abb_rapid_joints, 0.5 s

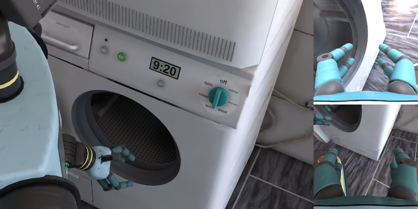R joints -10 21 -17 91 80 -55 6, 379 -66 436, 23 83 -51, 95 -30 -5, 112, tips 19 -66 131, 19 66 131, -19 66 131, -19 -66 131. L joints -54 1 -8 121 -30 -22 87, 291 205 434, 73 5 -68, -31 -87 -39, 53, tips 19 35 131, 19 -35 131, -19 -35 131, -19 35 131. Torso joints 425. Camera 100 -496 1420, 25 66 -71, 95 -30 6
T_ROB_R: MoveAbsJ [-10.1,20.7,-17.3,90.7,79.9,-54.5,6.3], vmax, fine, tool0;
T_ROB_R: g_MoveTo 111.7;
T_ROB_R: Set_thumb [18.6,-65.8,131.2];
T_ROB_R: Set_index [18.6,65.7,131.2];
T_ROB_R: Set_middle [-18.6,65.7,131.2];
T_ROB_R: Set_ring [-18.6,-65.7,131.2];
T_ROB_L: MoveAbsJ [-54.0,0.6,-8.1,120.7,-29.8,-22.4,87.4], vmax, fine, tool0;
T_ROB_L: g_MoveTo 52.9;
T_ROB_L: Set_thumb [18.6,34.6,131.0];
T_ROB_L: Set_index [18.6,-34.5,131.2];
T_ROB_L: Set_middle [-18.6,-34.5,131.2];
T_ROB_L: Set_ring [-18.6,34.9,131.1];
Set_torso [424.5];

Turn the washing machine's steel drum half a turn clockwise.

T_ROB_R: MoveAbsJ [-10.3,21.0,-17.4,91.8,79.7,-54.5,7.3], vmax, fine, tool0;
T_ROB_L: MoveAbsJ [-54.6,0.9,-8.2,121.9,-29.6,-23.0,87.3], vmax, fine, tool0;
T_ROB_L: g_MoveTo 53.5;
T_ROB_L: Set_thumb [18.6,34.9,131.0];
T_ROB_L: Set_index [18.6,-35.5,131.1];
T_ROB_L: Set_middle [-18.6,-35.5,131.1];
T_ROB_L: Set_ring [-18.6,35.4,131.1];
Set_torso [412.4];
